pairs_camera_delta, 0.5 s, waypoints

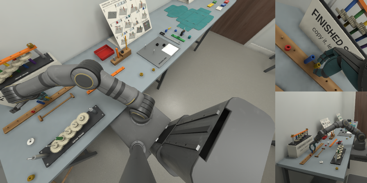R -562 37 561, 0 45 90, -73 -61 31, 24, tips 13 21 105, 20 57 105, 6 58 106. Base. Camera 551, 0 -44 -90

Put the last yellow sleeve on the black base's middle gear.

position x=+0 y=+0 z=+1 rotation rx=+0.0 ry=+0.0 rz=+0.0 grip=-12 thumb thumb_x=+0 thumb_y=+6 thumb_z=+0 index index_x=+0 index_y=-5 index_z=+0 middle middle_x=+0 middle_y=-7 middle_z=+0 | base forward=+0 left=+0 turn_left=+0.0
